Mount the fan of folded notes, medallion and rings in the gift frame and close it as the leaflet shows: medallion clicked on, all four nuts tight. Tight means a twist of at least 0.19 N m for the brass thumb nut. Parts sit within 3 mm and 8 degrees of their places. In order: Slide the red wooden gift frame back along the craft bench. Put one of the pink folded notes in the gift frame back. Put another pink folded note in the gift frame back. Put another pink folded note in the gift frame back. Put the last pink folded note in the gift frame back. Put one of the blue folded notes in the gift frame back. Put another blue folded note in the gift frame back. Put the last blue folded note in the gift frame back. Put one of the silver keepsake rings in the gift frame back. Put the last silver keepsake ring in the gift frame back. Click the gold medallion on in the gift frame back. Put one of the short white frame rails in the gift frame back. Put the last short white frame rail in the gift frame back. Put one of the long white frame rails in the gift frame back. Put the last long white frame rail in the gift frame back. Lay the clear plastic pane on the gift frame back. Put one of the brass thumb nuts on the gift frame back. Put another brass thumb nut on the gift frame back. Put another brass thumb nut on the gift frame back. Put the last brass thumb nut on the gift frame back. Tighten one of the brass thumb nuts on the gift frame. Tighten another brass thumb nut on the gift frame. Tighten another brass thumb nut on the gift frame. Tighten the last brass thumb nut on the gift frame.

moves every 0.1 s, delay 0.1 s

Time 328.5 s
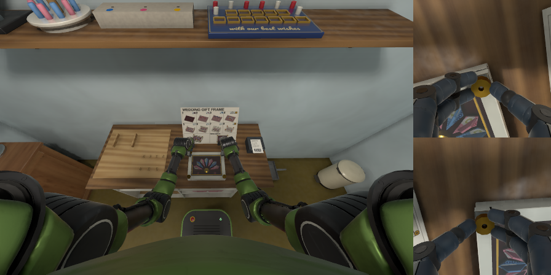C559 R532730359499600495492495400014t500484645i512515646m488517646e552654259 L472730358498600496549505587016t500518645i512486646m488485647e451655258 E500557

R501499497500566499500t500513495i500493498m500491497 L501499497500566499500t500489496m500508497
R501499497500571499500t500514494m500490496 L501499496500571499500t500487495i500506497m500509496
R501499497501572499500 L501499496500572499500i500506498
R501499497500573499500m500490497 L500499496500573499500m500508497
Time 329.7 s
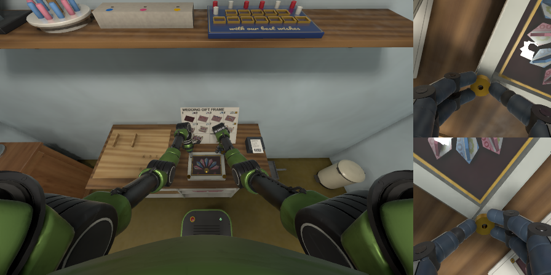C559 R532730357498600504449495586013t500485645i512514646m488516646e545640289 L472730357500600505511505401014t500516644i512484646m488485646e457640289 E500557

R500498497499573501500 L498498496499572501500
R500498498500573501500 L498498497500572501500
R500498498500573501500 L498498497500572501500
R500499498500573501500 L498499498501572501500
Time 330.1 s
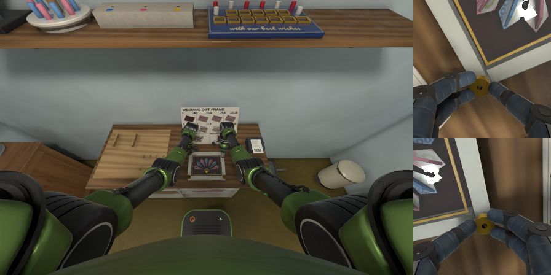C559 R531730357502600505532495595013t500485645i512514646m488516647e550642287 L472730357504600503431505428014t500516645i512484646m488484647e461642284 E500557

R500499499500573501500 L499499498501572501500
R501499499500573501500 L500500499501572501500i500510496m500511496
R501500500500573501500 L500500499501572501500
R502500499501573501500 L500500499501573501500
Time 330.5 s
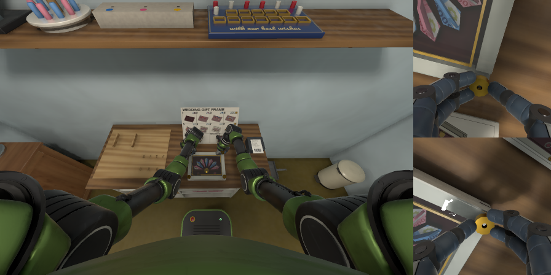C559 R531730358505600502593495537013t500485645i512514646m488516647e554649276 L471730357505600499400505505014t500515645i512485646m488484647e460649273 E500557

R502500499501573501500 L501500498501573501500
R502500499501573500500 L501500498502573500500
R502500499501572500500 L501500498502571500500
R502500498502567500500 L500500498502566499500
